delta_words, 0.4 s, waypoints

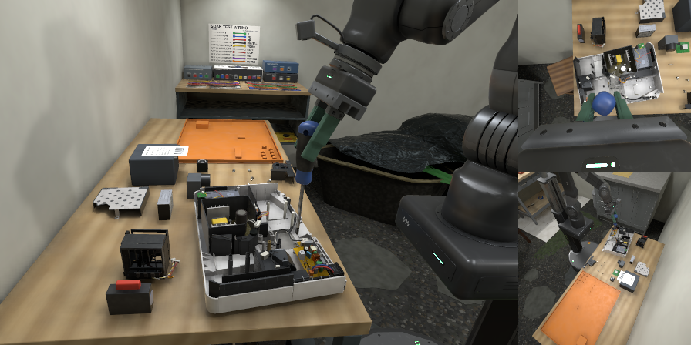R 82 161 460, -41 91 -6, -15 0 99, 33. Camera 379, 2 41 91, 100 -5 0

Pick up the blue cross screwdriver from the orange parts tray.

R down 9 near 1 close 10
